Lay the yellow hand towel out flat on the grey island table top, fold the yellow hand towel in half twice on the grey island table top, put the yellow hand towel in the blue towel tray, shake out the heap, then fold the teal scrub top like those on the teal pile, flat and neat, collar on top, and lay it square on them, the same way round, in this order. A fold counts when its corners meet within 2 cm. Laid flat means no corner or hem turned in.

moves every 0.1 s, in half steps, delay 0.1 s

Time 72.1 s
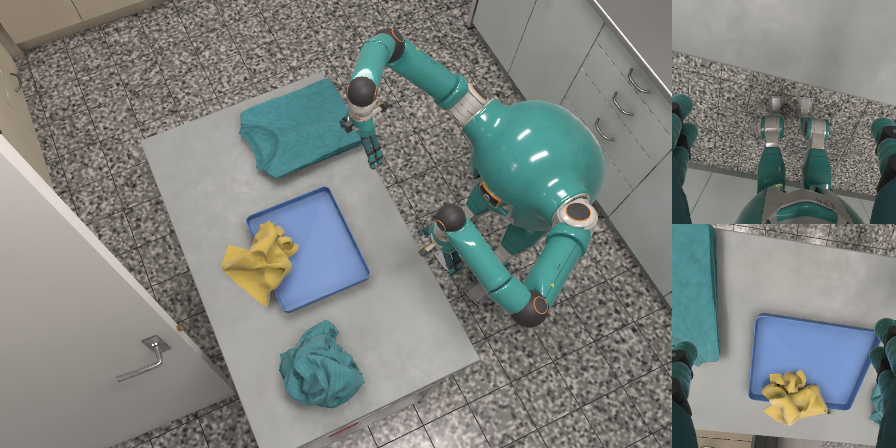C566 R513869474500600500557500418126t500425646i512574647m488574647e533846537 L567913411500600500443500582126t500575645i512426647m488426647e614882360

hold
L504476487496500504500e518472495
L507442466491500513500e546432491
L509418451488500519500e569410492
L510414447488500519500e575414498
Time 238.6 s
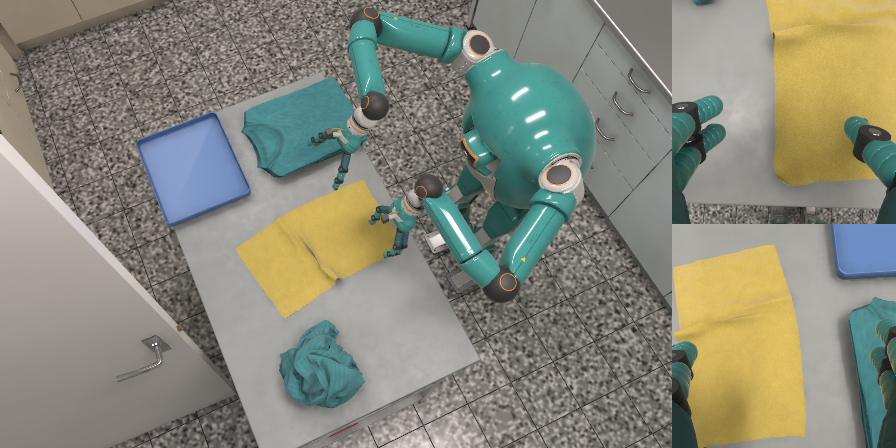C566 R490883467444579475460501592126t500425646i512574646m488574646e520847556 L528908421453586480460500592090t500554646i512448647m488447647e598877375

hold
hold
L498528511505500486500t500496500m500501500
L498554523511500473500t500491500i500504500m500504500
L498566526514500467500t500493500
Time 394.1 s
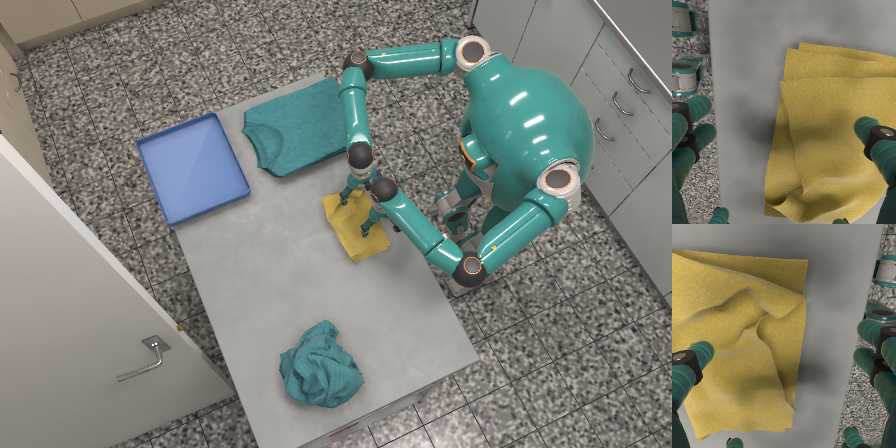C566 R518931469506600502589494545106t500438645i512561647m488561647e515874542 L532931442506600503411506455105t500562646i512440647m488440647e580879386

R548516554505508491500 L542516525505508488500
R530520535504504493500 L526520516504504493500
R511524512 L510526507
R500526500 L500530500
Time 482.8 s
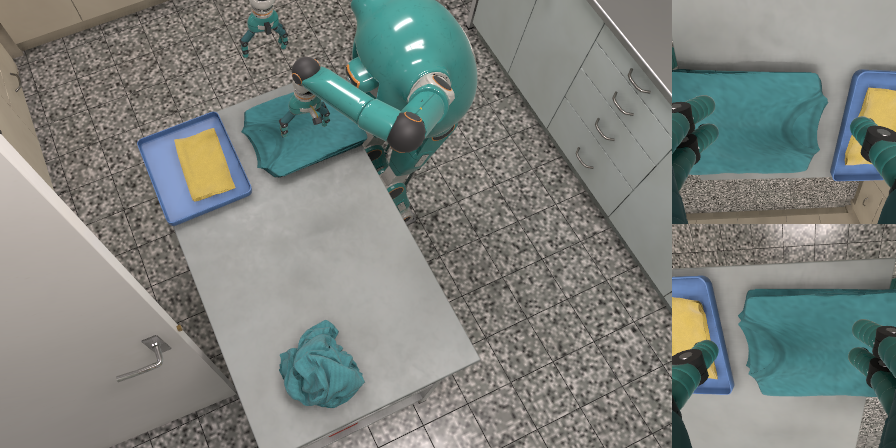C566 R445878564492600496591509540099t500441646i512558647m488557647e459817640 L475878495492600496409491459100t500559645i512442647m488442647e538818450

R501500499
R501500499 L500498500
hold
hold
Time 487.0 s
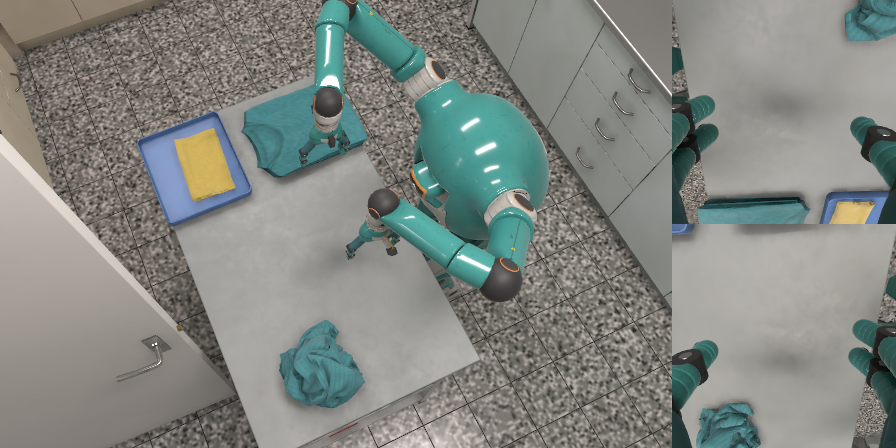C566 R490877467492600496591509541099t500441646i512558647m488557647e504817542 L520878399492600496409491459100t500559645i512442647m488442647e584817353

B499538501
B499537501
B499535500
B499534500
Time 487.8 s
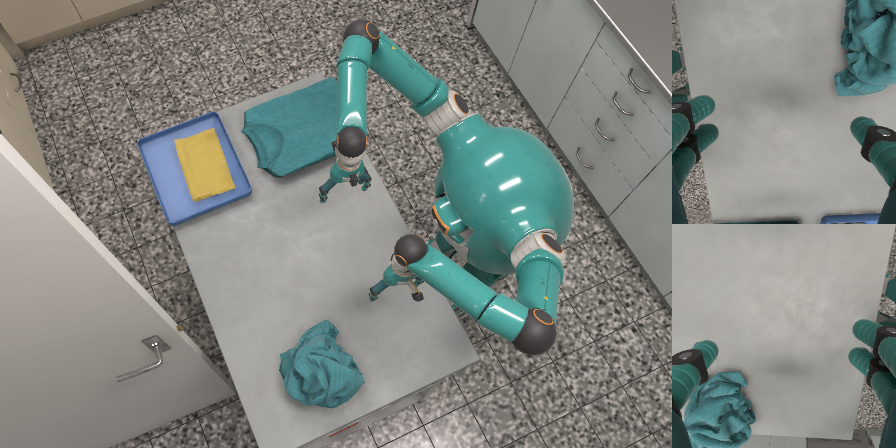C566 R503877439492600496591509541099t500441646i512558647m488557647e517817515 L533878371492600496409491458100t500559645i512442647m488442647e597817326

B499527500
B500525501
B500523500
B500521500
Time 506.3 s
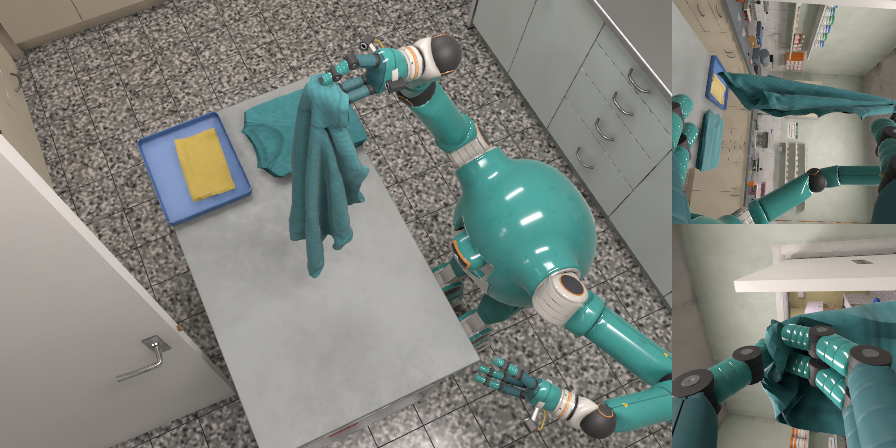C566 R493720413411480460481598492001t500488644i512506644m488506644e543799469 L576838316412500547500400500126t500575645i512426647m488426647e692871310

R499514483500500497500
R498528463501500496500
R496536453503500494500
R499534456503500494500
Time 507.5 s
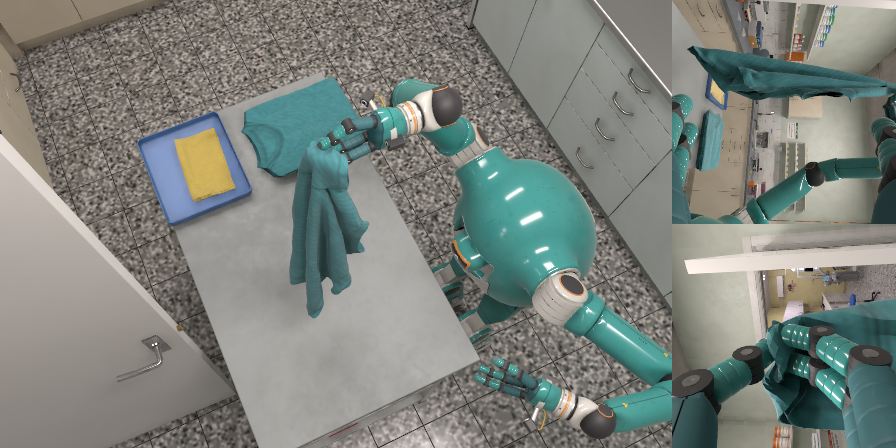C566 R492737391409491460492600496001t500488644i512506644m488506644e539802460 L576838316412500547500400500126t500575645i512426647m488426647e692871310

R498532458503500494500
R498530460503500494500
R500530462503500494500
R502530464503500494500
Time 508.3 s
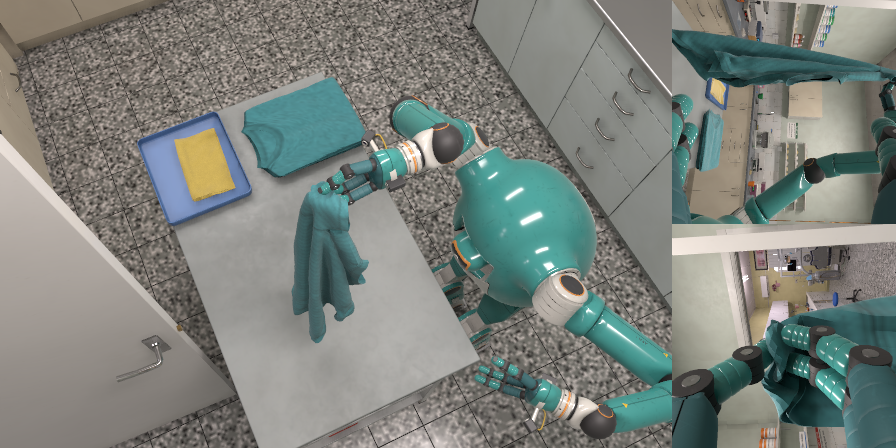C566 R492748378408499460499600499001t500488644i512506644m488506644e539803452 L576838316412500547500400500126t500575645i512426647m488426647e692871310

hold
hold
hold
hold
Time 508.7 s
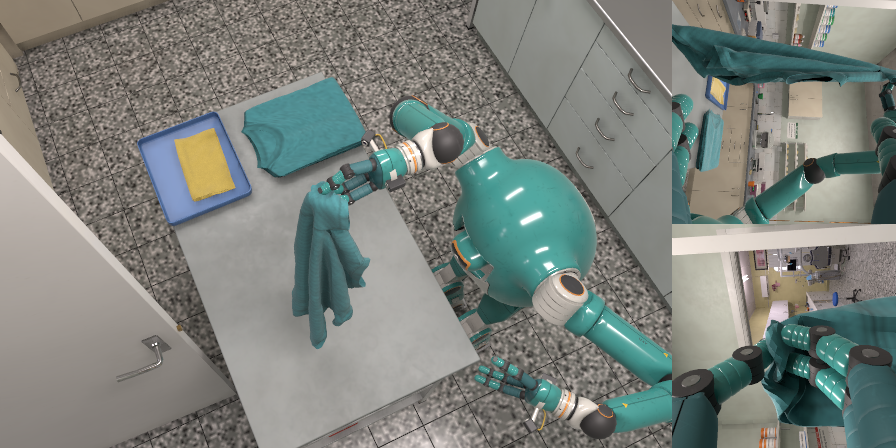C566 R492748377409499460499600499001t500488644i512506644m488506644e539803452 L576838316412500547500400500126t500575645i512426647m488426647e692871310

hold
hold
hold
hold
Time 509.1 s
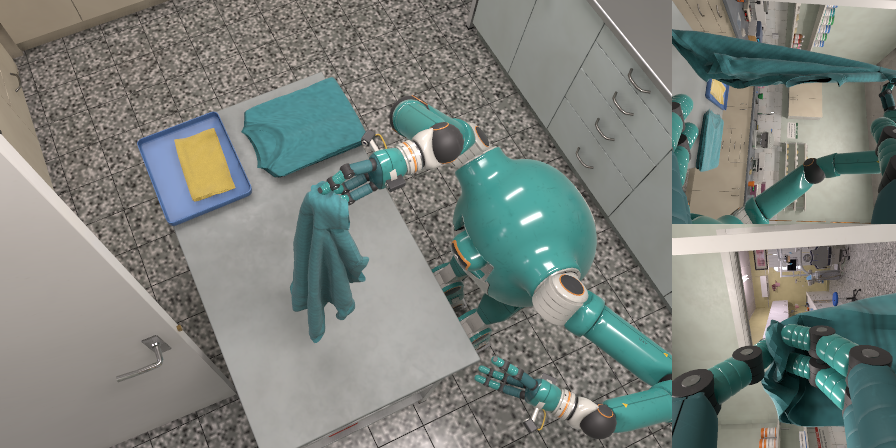C566 R492748377409499460499600499001t500488644i512506644m488506644e539803452 L576838316412500547500400500126t500575645i512426647m488426647e692871310

hold
hold
hold
hold
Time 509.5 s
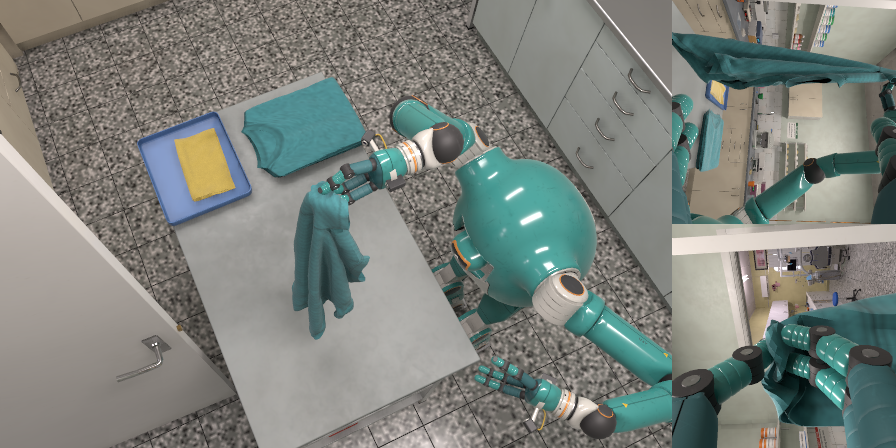C566 R492748377409499460499600499001t500488644i512506644m488506644e539803452 L576838316412500547500400500126t500575645i512426647m488426647e692871310

hold
hold
hold
hold
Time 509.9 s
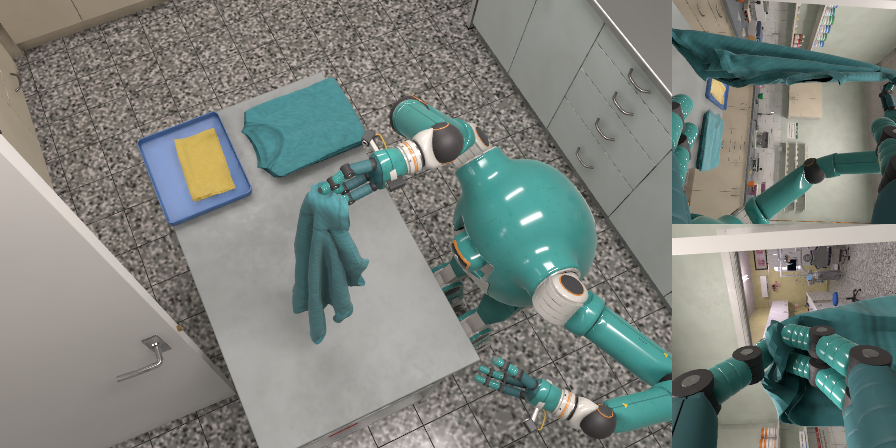C566 R492748377409499460499600499001t500488644i512506644m488506644e539803452 L576838316412500547500400500126t500575645i512426647m488426647e692871310

hold
hold
hold
hold
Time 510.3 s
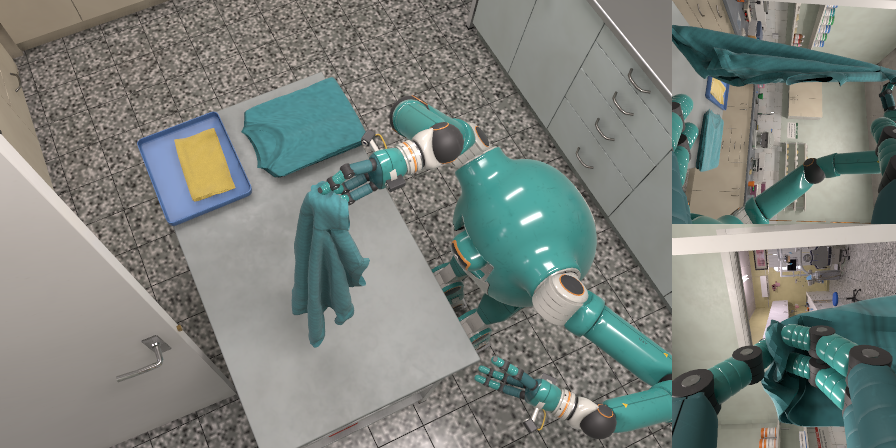C566 R492748377409499460499600499001t500488644i512506644m488506644e539803452 L576838316412500547500400500126t500575645i512426647m488426647e692871310

hold
hold
hold
hold
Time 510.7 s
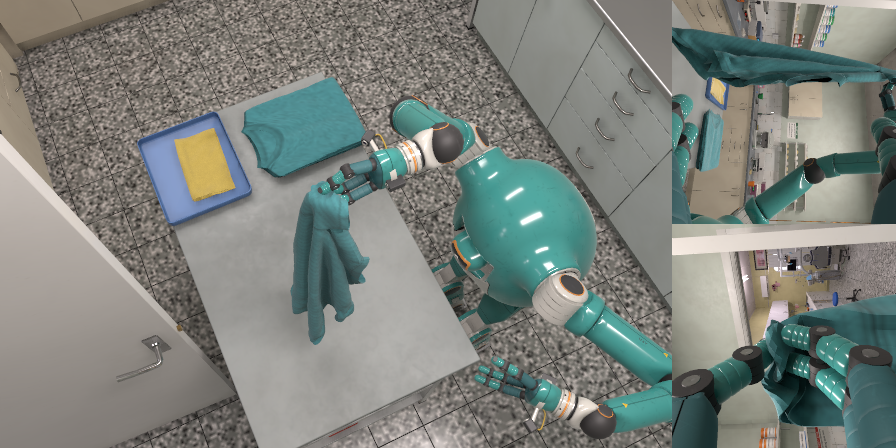C566 R492748377409499460499600499001t500488644i512506644m488506644e539803452 L576838316412500547500400500126t500575645i512426647m488426647e692871310

hold
hold
hold
hold
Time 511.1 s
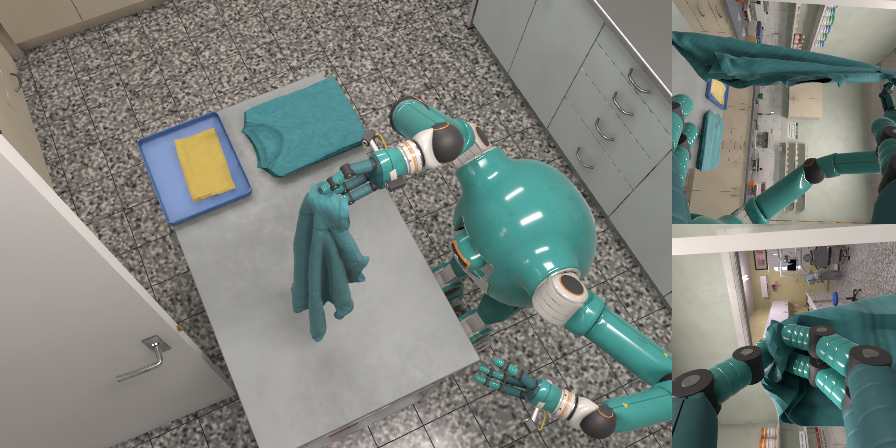C566 R492748377409499460499600499001t500488644i512506644m488506644e539803452 L576838316412500547500400500126t500575645i512426647m488426647e692871310

hold
hold
hold
hold
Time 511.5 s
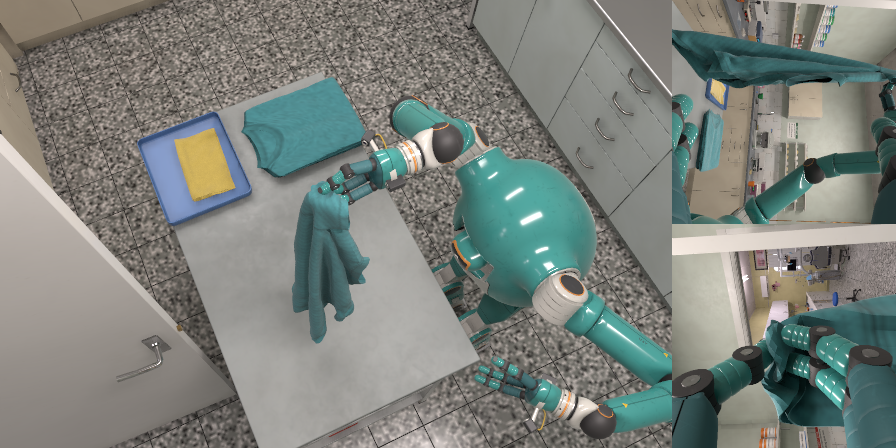C566 R492748377409499460499600499001t500488644i512506644m488506644e539803452 L576838316412500547500400500126t500575645i512426647m488426647e692871310

hold
hold
hold
hold
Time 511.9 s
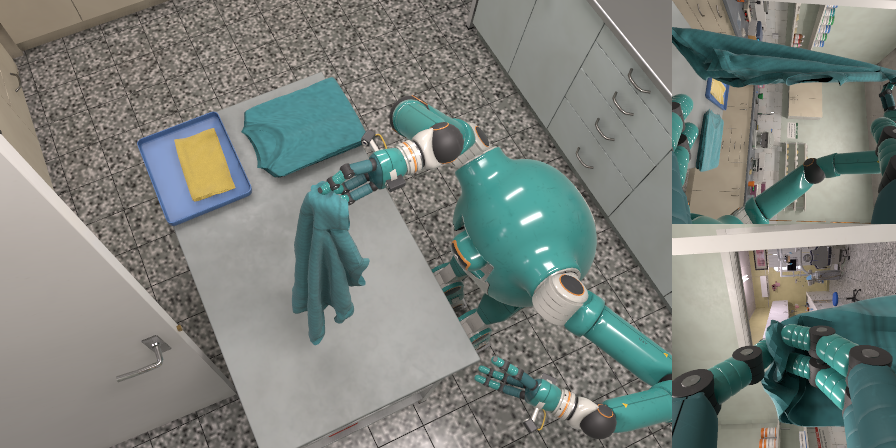C566 R492748377409499460499600499001t500488644i512506644m488506644e539803452 L576838316412500547500400500126t500575645i512426647m488426647e692871310

hold
R487504494497500503500 L481482509508500500500t500496500i500503500m500503500
R473508489497500506500 L458464519520500499500t500488500i500512500m500512500
R462510485498500509500 L443460524524500497500t500488500m500512500
R465510485496500510500 L442464523525500499500t500490500i500510500m500511500
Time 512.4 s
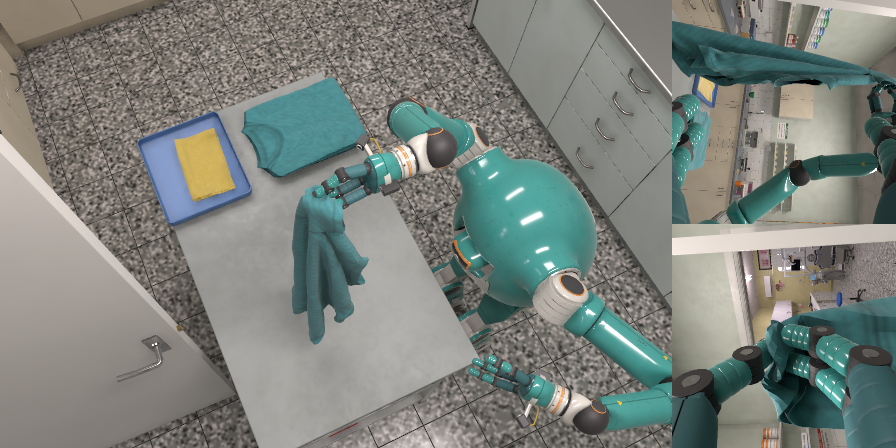C566 R489749376409496460497600498001t500488644i512506644m488506644e538805451 L570833318412496547500400491116t500567646i512434647m488434647e689868307

R468510485495500509500 L443468521527498497500t500493500i500510500m500511500
R470508486495500509500 L446472521528498496500t500494500i500509500m500504500
R467510486496500510500 L446478521527498494500t500495500i500503500m500504500
R464510486496500510500 L443484521528498493500i500498500m500499500
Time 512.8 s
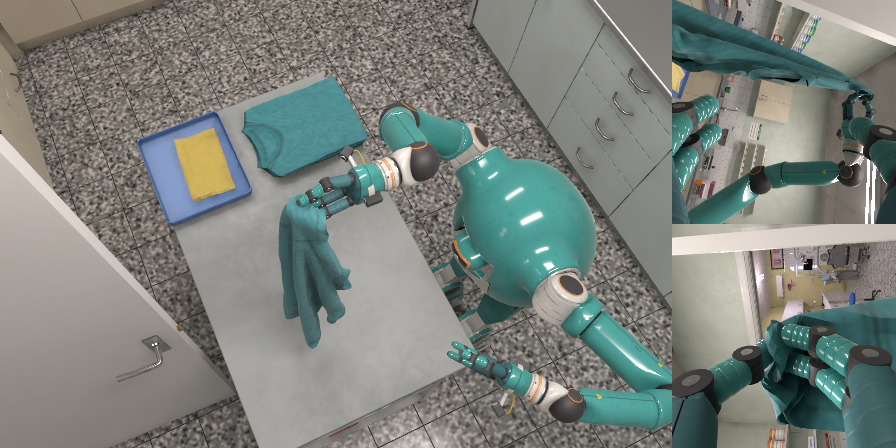C566 R481752372409488460489599495001t500488644i512506644m488506644e532809451 L557826323411489544496405469095t500557646i512446647m488444647e678859298

R464510486496500507500 L443490521529498491500t500502501i500502500m500504500
R467508486496500507500 L444496520529498491500t500501500i500502500m500502500
R468508485496500510500 L447500520529496489500t500499500i500500499m500501500
R468508485496500510500 L447504520531496487500t500492500i500503500m500504500
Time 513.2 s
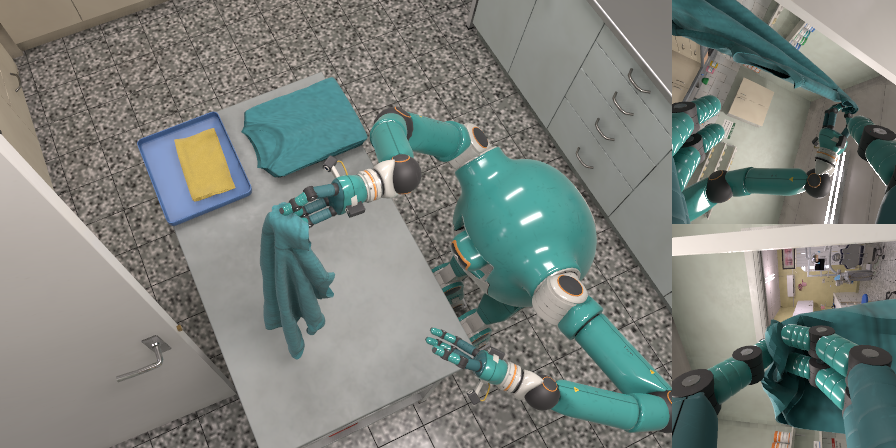C566 R473753369410481461483598492001t500488644i512506644m488506644e529812449 L544825327409486540490415449094t500557646i512446647m488446647e669852294

R465510485496500510500 L446512521529496486500t500499500i500500499m500501500
R465510485496500510500 L446518524529496486500t500495500i500504500m500504500
R468512485496500507500 L447524522530496484500t500501500i500501500m500501500
R468510487496500507500 L449526521530494482500t500501499i500499500m500499500
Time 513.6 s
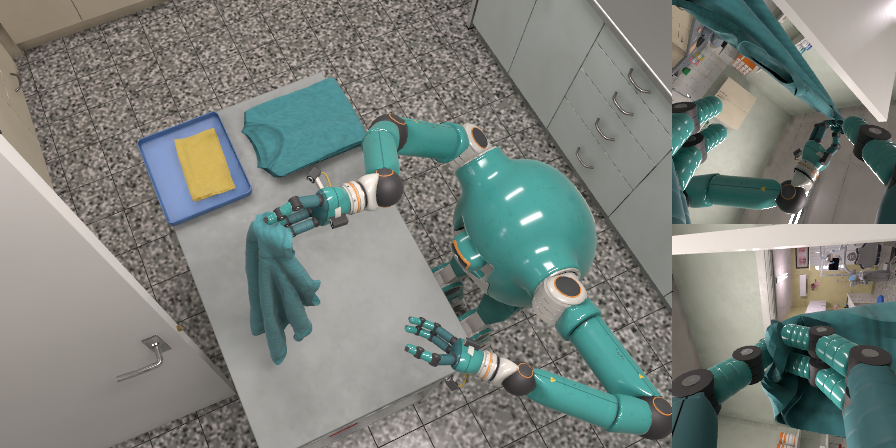C566 R466756366411475461477597490001t500488644i512506644m488506644e527816447 L532828332407488535484430431086t500552646i512448647m488449647e657847290

R470508489496500510500 L450534522529494480500i500499500
R470510489496500510500 L453542525527494479500
R480506493e497504497 L457546526529494477500e441500487
L462550527527494476500
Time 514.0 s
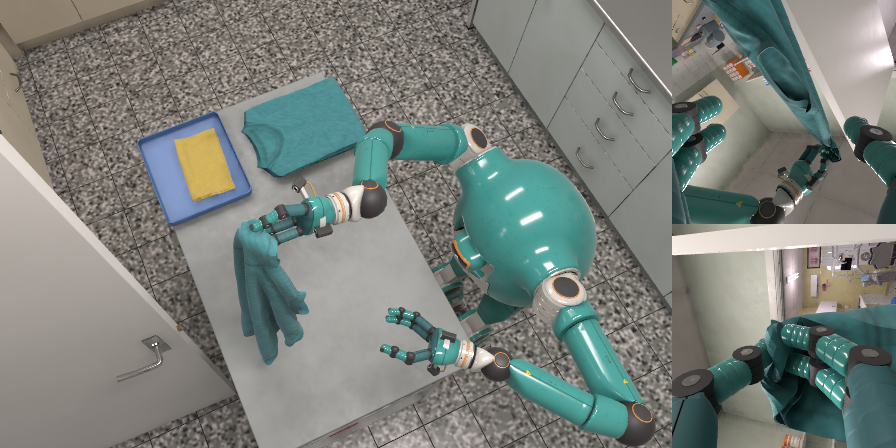C566 R460758363413469462472595488001t500488644i512506644m488506644e525819445 L522837337404496529477450417090t500554645i512447647m488448647e644846287

L467552530526492475500
L470554533526492475500
L475558531526492472500
L479562532524492470500
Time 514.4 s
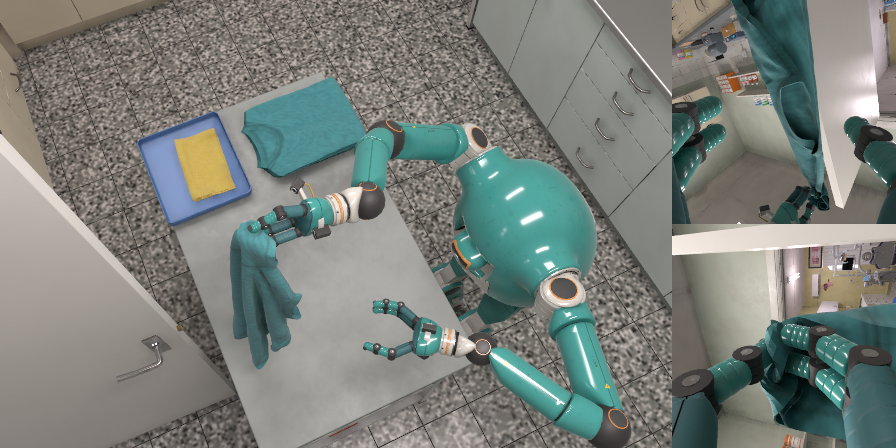C566 R460757363413469462472595488001t500488644i512506644m488506644e525818445 L515849343403509524475472407090t500554645i512447647m488448647e632846285

L486564533523492469500
L490566534523492469500
L496568534520492469500
L499566531518492471500
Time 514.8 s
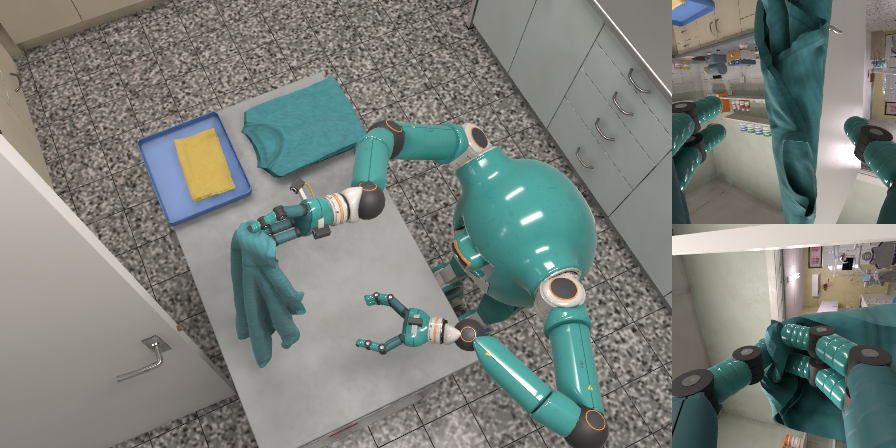C566 R460757363413469462472595488001t500488644i512506644m488506644e525818445 L513864350406527521477493403090t500554645i512447647m488448647e621847286

L501540520512494481500
L500514508
hold
hold
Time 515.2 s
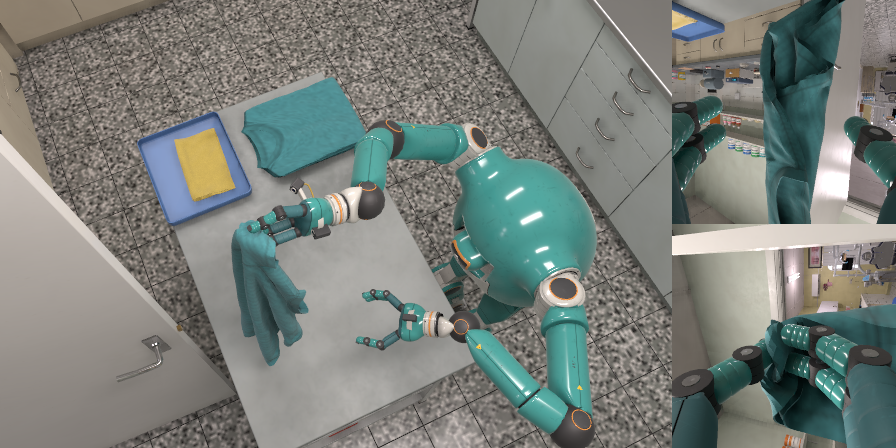C566 R460757363413469462472595488001t500488644i512506644m488506644e525818445 L513869353408534520479500402090t500554645i512447647m488448647e617847286

hold
hold
L499500499
hold
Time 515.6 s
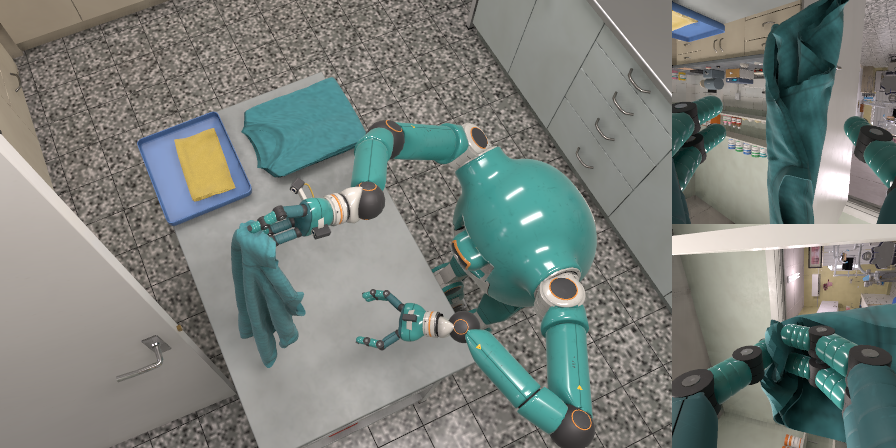C566 R460757363413469462472595488001t500488644i512506644m488506644e525818445 L513869353408534520479500402090t500554645i512447647m488448647e617847286

hold
hold
hold
hold
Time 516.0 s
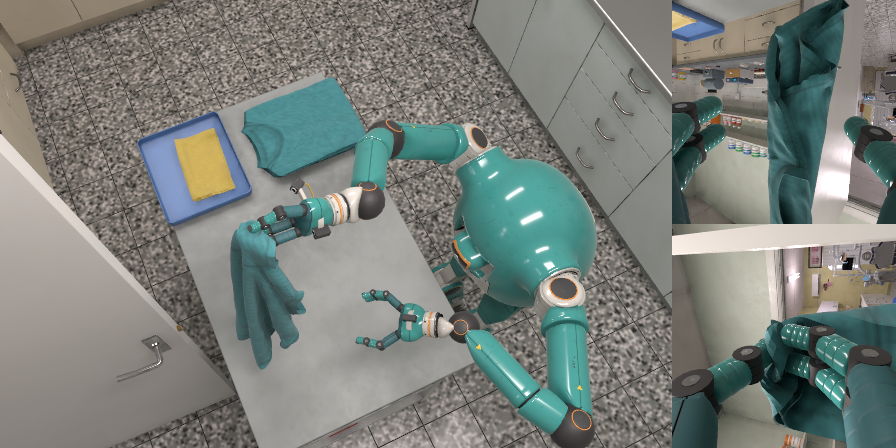C566 R460757363413469462472595488001t500488644i512506644m488506644e525818445 L513869353408534520479500402090t500554645i512447647m488448647e617847286

hold
hold
hold
hold
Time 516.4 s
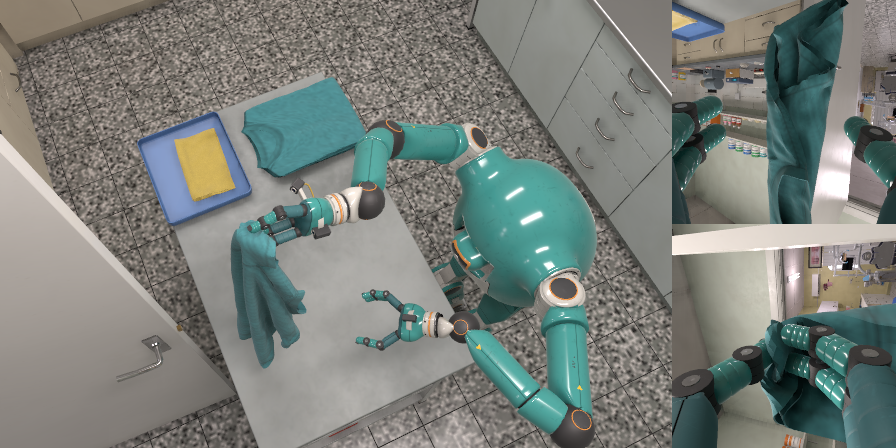C566 R460757363413469462472595488001t500488644i512506644m488506644e525818445 L513869353408534520479500402090t500554645i512447647m488448647e617847286

hold
hold
hold
hold
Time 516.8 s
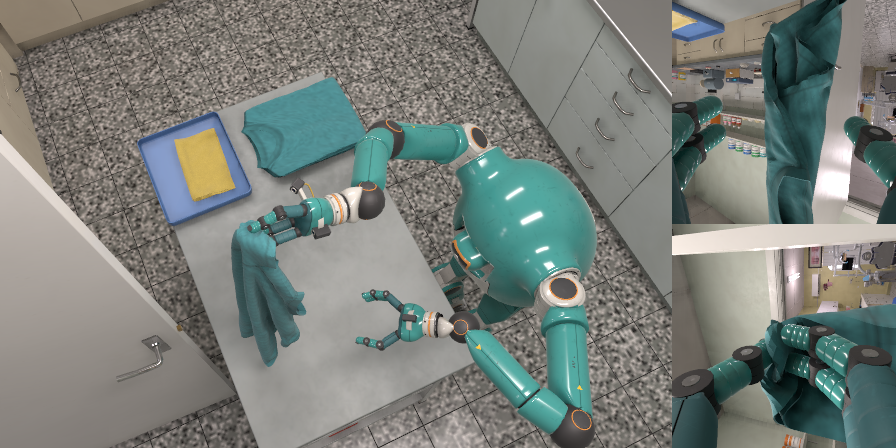C566 R460757363413469462472595488001t500488644i512506644m488506644e525818445 L513869353408534520479500402090t500554645i512447647m488448647e617847286

hold
hold
hold
hold
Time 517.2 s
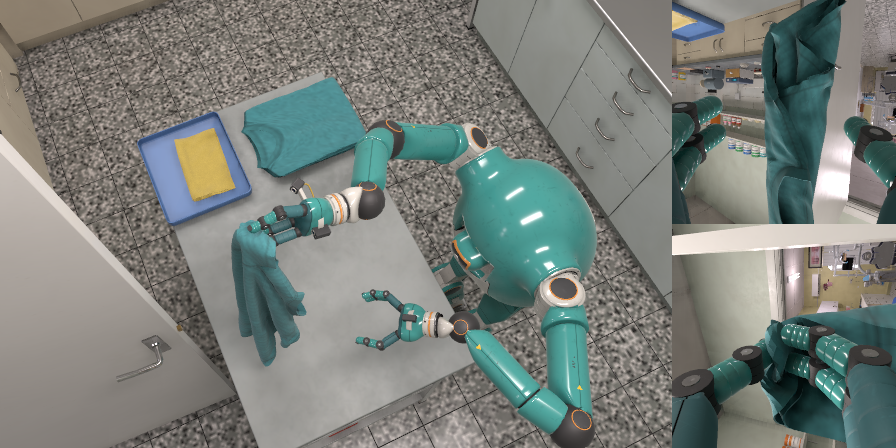C566 R460757363413469462472595488001t500488644i512506644m488506644e525818445 L513869353408534520479500402090t500554645i512447647m488448647e617847286

hold
hold
hold
hold
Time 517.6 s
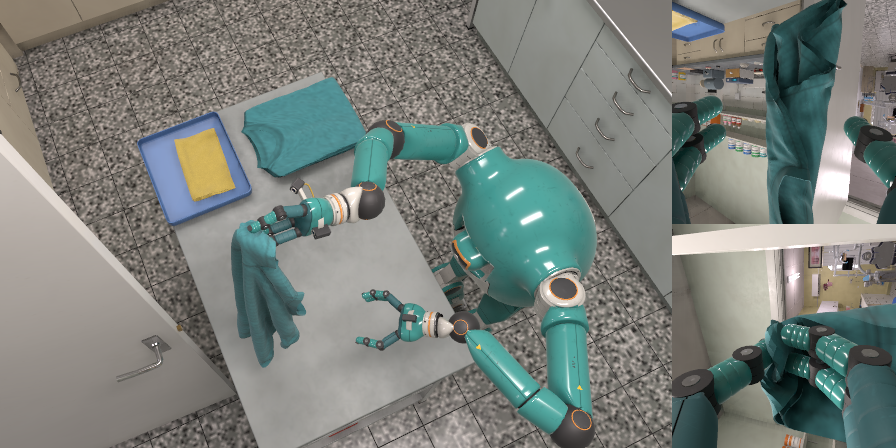C566 R460757363413469462472595488001t500488644i512506644m488506644e525818445 L513869353408534520479500402090t500554645i512447647m488448647e617847286

hold
hold
hold
hold
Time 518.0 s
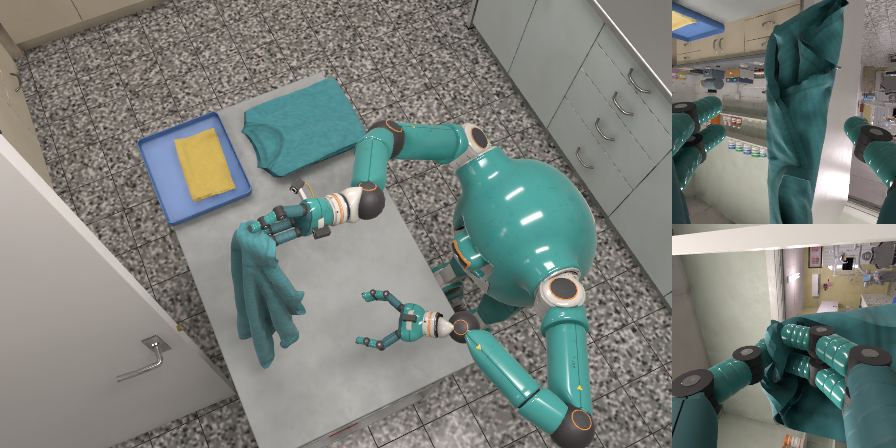C566 R460757363413469462472595488001t500488644i512506644m488506644e525818445 L513869353408534520479500402090t500554645i512447647m488448647e617847286

hold
hold
hold
hold
hold
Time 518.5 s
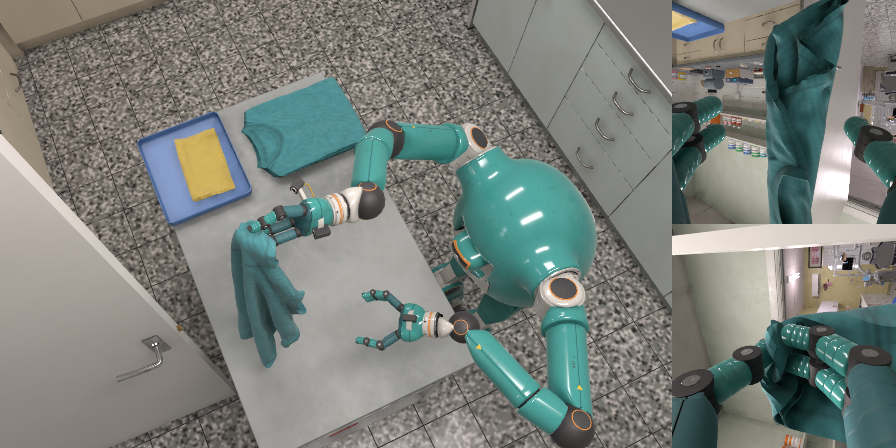C566 R460757363413469462472595488001t500488644i512506644m488506644e525818445 L513869353408534520479500402090t500554645i512447647m488448647e617847286

hold
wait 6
L474502523499488499500t500499500i500501500m500501500e441492517
L449502548500476497500t500497500i500502500m500502500
L439502561500470497500t500495500i500503500
